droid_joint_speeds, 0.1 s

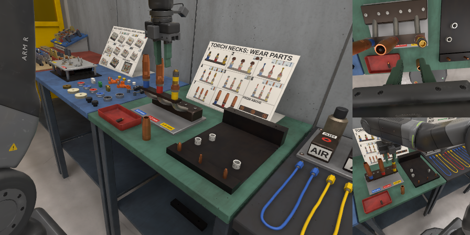R joints -19 30 64 -2 82 26, 600 111 236, 8 0 -100, -12 -99 -1, 33. Torso joints 413. Base. Camera 55 -346 390, 73 52 -45, 60 -80 5

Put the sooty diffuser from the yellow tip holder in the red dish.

[0.21, 0.27, -0.36, 0.08, 0.27, -0.18, 0.70, 0.000, 0.000, 0.000, 0.00]
